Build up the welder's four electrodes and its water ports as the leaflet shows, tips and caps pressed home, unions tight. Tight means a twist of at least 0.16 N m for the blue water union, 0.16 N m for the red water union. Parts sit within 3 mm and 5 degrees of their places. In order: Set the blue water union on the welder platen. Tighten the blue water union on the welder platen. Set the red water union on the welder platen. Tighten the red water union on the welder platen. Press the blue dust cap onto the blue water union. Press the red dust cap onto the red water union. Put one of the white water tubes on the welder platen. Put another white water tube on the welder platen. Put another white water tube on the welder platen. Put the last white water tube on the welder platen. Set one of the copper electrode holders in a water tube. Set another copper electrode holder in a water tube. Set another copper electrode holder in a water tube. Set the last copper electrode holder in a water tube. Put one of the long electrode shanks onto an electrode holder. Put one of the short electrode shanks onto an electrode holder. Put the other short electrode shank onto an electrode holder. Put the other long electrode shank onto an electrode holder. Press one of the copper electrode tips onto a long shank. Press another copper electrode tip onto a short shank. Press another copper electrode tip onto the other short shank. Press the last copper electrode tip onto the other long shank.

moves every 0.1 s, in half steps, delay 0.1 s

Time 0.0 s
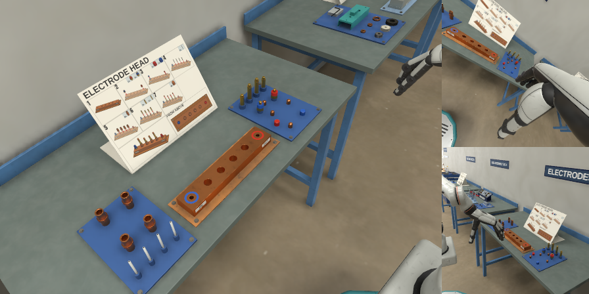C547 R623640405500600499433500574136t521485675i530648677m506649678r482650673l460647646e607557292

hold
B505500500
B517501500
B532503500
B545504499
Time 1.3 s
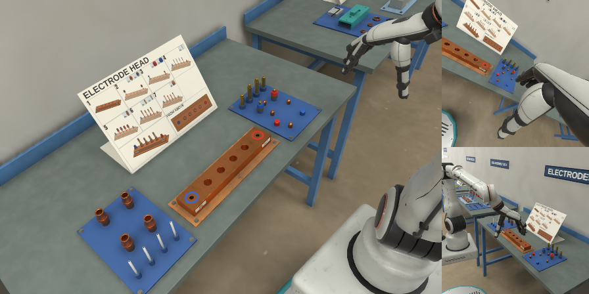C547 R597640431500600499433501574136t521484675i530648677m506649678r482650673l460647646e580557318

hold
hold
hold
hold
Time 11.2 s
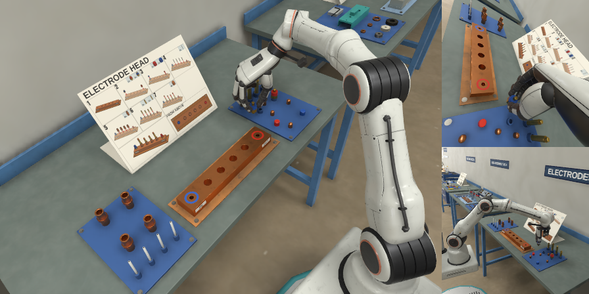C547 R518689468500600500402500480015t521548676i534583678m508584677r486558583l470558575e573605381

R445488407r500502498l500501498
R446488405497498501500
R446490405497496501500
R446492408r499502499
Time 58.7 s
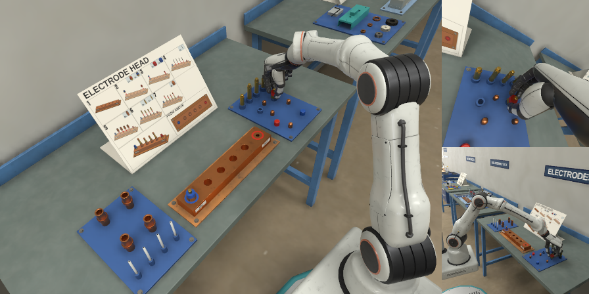C547 R541699500500600500465500594019t521546677i534586679m509587678r486557594l470555584e577600375

R501498498500498500500t501513496i499494498m500495497r500500498l500500499
R499500497500498500500t503526491i498489496m499489495r500500496l501500496
R499498497500496500500t504536486i497484493m499484492r500500496
R501494498t504534487m499485493r500500496l501501496
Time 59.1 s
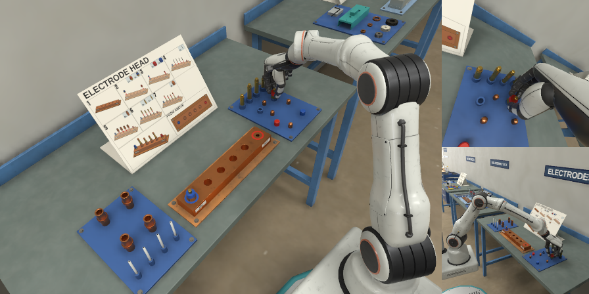C547 R541700500500600500463500593016t521548676i534585678m509586678r486557591l470555582e577600375

R501478498i497483494m499484493r500500496l501501496
R500462493499496502500r500500496
R490452470500488500500r500501496l500501497
R482452446500478500500r500501496l500501497
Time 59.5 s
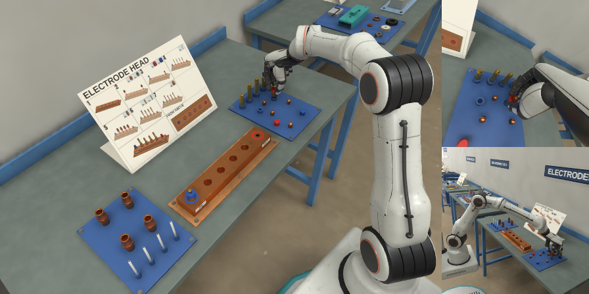C547 R541695499500600500460500592014t521549676i534584678m508586677r486557586l470556577e577599374

R475460430500470500500
R474474425500464500500m500484493r499501496l500501497
R473484427499462502500
R475488430497462501500
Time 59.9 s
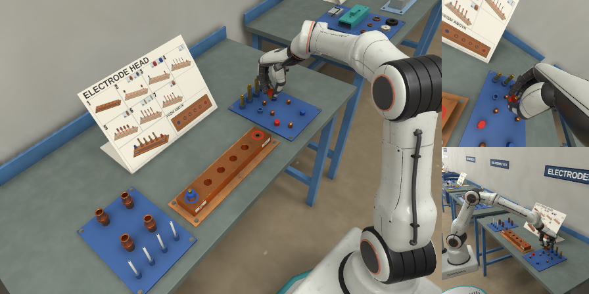C547 R536687484501600501440499580014t521549676i535584678m508586678r486558582l470558574e579594364

R477492434497464501500r500502498l500501499
R476494436497464501500
R477496434497464501500
R477496434497464501500
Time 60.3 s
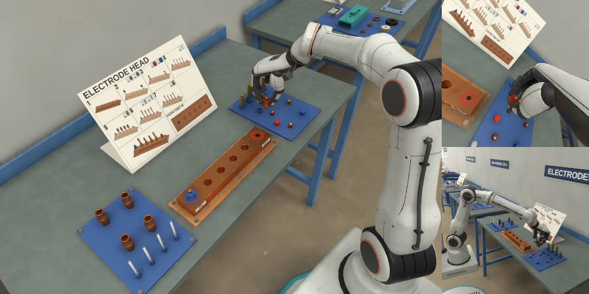C547 R530686470501600502420499561014t521549676i535584678m508586678r486560580l469559572e580591357

R478498432497464501500
R476500429497466501500
R472502424497466501500
R471508421496468500500
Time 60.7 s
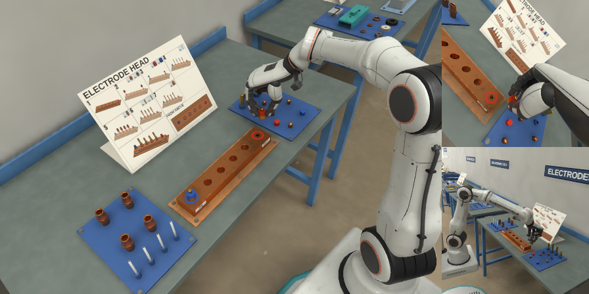C547 R525686455500600502407500538014t521549676i535584678m508586678r486560580l469559572e580590352

R480516441496478500500
R489522468497488501500
R497516486
hold
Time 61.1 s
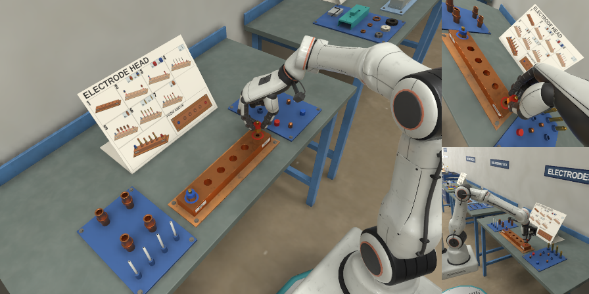C547 R521689445500600501403500524014t521549676i535584678m508586678r486560580l469559572e580589348

R501498498
R501498498
Ri496483493r499501499
hold
hold
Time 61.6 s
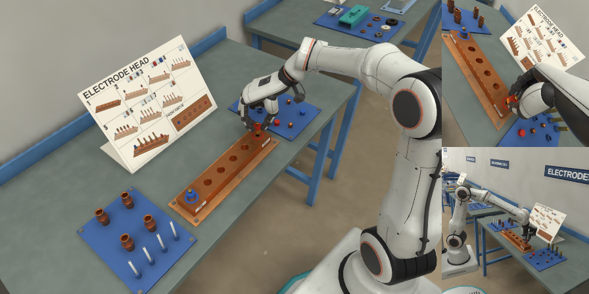C547 R521690445500600500403500524014t521549676i535584678m508586678r486560580l469559572e580589348

hold
hold
R504504498500500504500
R505508496500500507500
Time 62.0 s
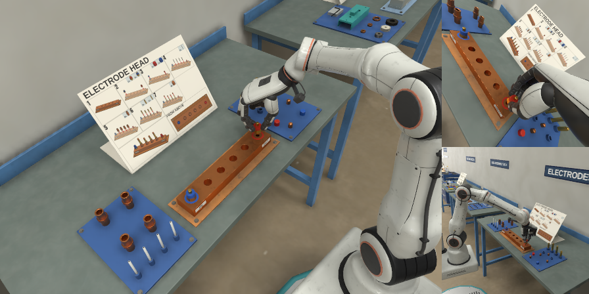C547 R521690445500600500403500524014t521549676i534584678m508586678r485561579l469559572e580589348

R505510496501500506500
R502508497
R501506498
R500504500
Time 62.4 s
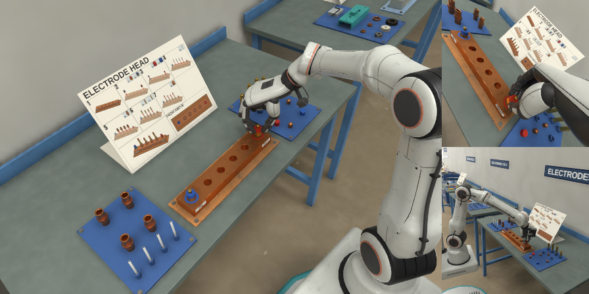C547 R522692444496600501403496524014t521549676i534584678m508586678r485561579l469559572e581589348

hold
R501502498
hold
hold
R498502499499500497500t504530489i496484494m500485493
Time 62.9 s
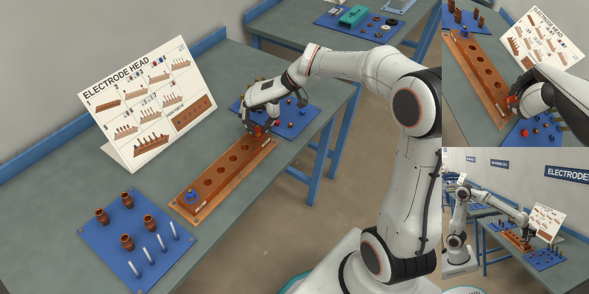C547 R522693444497600501403497524014t521549676i534584678m508586678r485561579l469559572e581589349

R497506501500500493500t503526491i497486495m500486494
R498506499499500494500t503524492i497487495m500488495
R499502497498504499500t503522493i498488496m500489495
R499502497500526500500t503521493i498489496m500490496
